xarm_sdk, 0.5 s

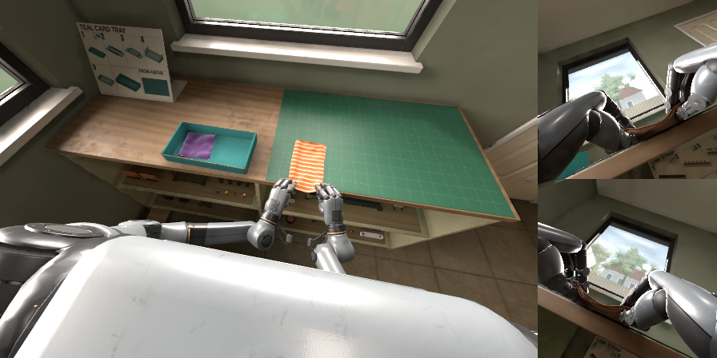R 445 -120 823, 87 35 -36, 38 0 92, 0, tips 16 38 124, 24 52 125, 6 52 125, -13 48 121. L 445 -20 823, 87 -34 -36, -38 0 -92, 0, tips 16 -36 124, 24 -50 125, 6 -49 125, -13 -48 121. Base. Head 10 60. Camera 116 12 1421, 49 9 -87, 17 -98 0
right.set_servo_cartesian([445.0, -119.6, 822.9, 111.1, -7.5, 109.0])
right.set_gripper_position(0)
right.move_thumb(16.0, 38.1, 124.4)
right.move_index(23.9, 52.2, 125.4)
right.move_middle(5.6, 52.0, 124.9)
right.move_ring(-12.6, 47.6, 121.0)
left.set_servo_cartesian([445.3, -19.8, 822.9, -111.2, -7.6, -108.3])
left.set_gripper_position(0)
left.move_thumb(16.3, -36.1, 124.4)
left.move_index(23.7, -50.2, 124.9)
left.move_middle(5.6, -48.8, 125.2)
left.move_ring(-12.6, -48.0, 121.1)
base.move(0.0, 0.0, 0.0)
head.move(10.0, 60.1)

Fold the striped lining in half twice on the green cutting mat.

right.set_servo_cartesian([453.2, -120.8, 840.9, 116.8, -9.3, 108.2])
right.move_thumb(18.0, 54.0, 119.3)
right.move_index(22.8, 41.2, 121.2)
right.move_middle(5.6, 47.7, 123.1)
right.move_ring(-13.0, 47.9, 120.9)
left.set_servo_cartesian([455.3, -18.7, 842.1, -116.7, -9.3, -107.5])
left.set_gripper_position(3)
left.move_thumb(18.2, -51.4, 119.4)
left.move_index(22.7, -41.0, 121.8)
left.move_middle(5.6, -44.2, 123.2)
left.move_ring(-13.1, -48.4, 121.1)
head.move(9.9, 60.0)
